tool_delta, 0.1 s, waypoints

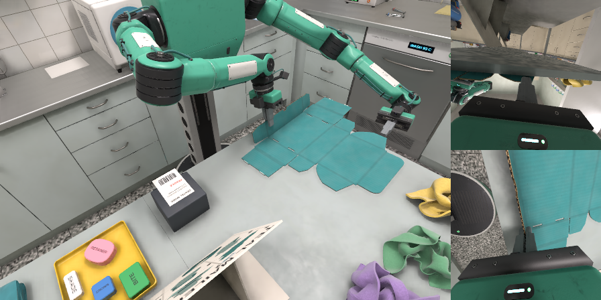R 104 571 737, 15 97 -18, 65 -23 -72, 3. L 509 637 704, -69 9 -72, 72 -3 -69, 0. Camera 625, -7 68 73, 100 10 0

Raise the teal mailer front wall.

R500500501500500500497 L507501501499497496500
